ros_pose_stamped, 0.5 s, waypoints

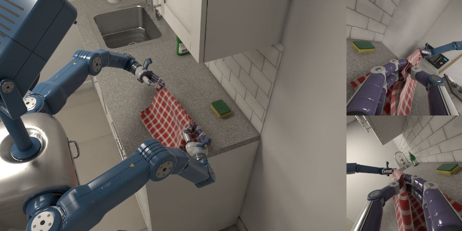R 651 131 1079, 24 97 4, 85 -18 -49, 0, tips 0 -7 146, 12 5 147, -12 6 148. L 624 424 1080, 44 -89 -13, -74 -44 50, 0, tips 0 10 145, 12 -2 146, -12 -2 146. Camera 253 -686 2095, 25 65 -72, 93 -38 -2
right_pose: {position: {x: 0.6505, y: 0.1308, z: 1.0791}, orientation: {x: -0.635, y: -0.274, z: -0.434, w: 0.577}}
right_gripper: {position: 0.0000}
right_thumb: {thumb_x: 0.0000, thumb_y: -0.0074, thumb_z: 0.1458}
right_index: {index_x: 0.0115, index_y: 0.0053, index_z: 0.1474}
right_middle: {middle_x: -0.0115, middle_y: 0.0056, middle_z: 0.1476}
left_pose: {position: {x: 0.6238, y: 0.4236, z: 1.0796}, orientation: {x: 0.721, y: -0.216, z: 0.447, w: 0.483}}
left_gripper: {position: 0.0000}
left_thumb: {thumb_x: 0.0000, thumb_y: 0.0102, thumb_z: 0.1446}
left_index: {index_x: 0.0115, index_y: -0.0024, index_z: 0.1460}
left_middle: {middle_x: -0.0115, middle_y: -0.0016, middle_z: 0.1458}

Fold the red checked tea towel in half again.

right_pose: {position: {x: 0.6771, y: 0.1325, z: 1.0454}, orientation: {x: -0.691, y: -0.218, z: -0.398, w: 0.563}}
right_thumb: {thumb_x: 0.0000, thumb_y: 0.0107, thumb_z: 0.1364}
right_index: {index_x: 0.0115, index_y: -0.0097, index_z: 0.1398}
right_middle: {middle_x: -0.0115, middle_y: -0.0101, middle_z: 0.1399}
left_pose: {position: {x: 0.6485, y: 0.4263, z: 1.0457}, orientation: {x: 0.766, y: -0.141, z: 0.426, w: 0.459}}
left_gripper: {position: 0.0003}
left_thumb: {thumb_x: 0.0000, thumb_y: -0.0039, thumb_z: 0.1379}
left_index: {index_x: 0.0115, index_y: 0.0082, index_z: 0.1410}
left_middle: {middle_x: -0.0115, middle_y: 0.0087, middle_z: 0.1406}
